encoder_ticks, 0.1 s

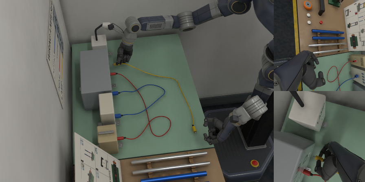R joints 25 55 -43 56 41 -79 118, 675 -187 48, 41 70 -59, -1 -64 -77, 2, tips 18 34 106, 19 58 108, 6 45 63, -10 43 56, -22 42 51. L joints -18 4 68 136 29 -111 87, 364 309 136, 72 -55 -42, -5 -64 76, 15, tips 17 -26 106, 17 -68 108, 7 -44 74, -10 -40 66, -21 -39 59. Torso joints 529. Base. Camera 712 1026 1306, -7 -63 -77, -99 14 -2
2328,2673,1554,2690,2515,1144,3393,2,18,34,106,19,58,108,6,45,63,-10,43,56,-22,42,51,1842,2088,2826,3593,2382,781,3040,15,17,-26,106,17,-68,108,7,-44,74,-10,-40,66,-21,-39,59,529,0,0,2048

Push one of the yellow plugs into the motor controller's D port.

2313,2696,1561,2645,2531,1144,3370,0,19,38,104,19,54,105,6,45,63,-10,43,56,-21,41,52,1842,2089,2826,3593,2382,782,3040,15,17,-26,106,17,-68,108,7,-44,74,-10,-40,65,-21,-40,60,529,0,0,2048
